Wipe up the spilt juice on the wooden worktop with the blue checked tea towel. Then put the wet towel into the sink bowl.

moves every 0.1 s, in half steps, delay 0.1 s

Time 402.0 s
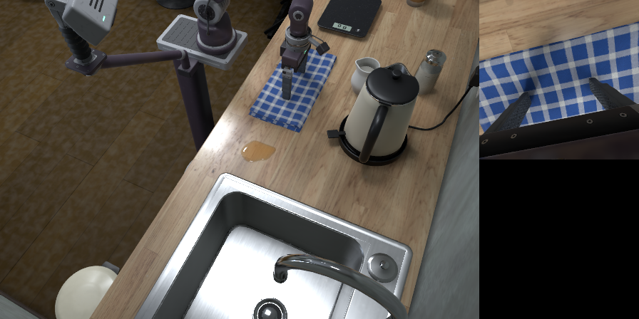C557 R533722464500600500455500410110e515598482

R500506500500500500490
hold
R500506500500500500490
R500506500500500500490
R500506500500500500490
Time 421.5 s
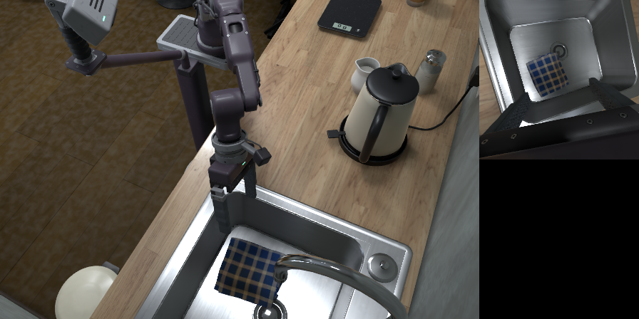C557 R492695345504593463455469416110e489621431

hold
hold
hold
hold
hold
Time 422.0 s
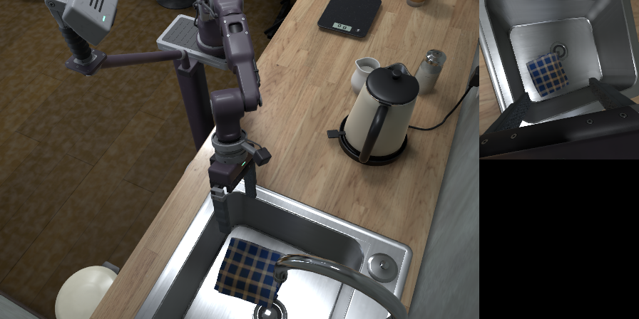C557 R492695345504593463455469416110e489621431

done
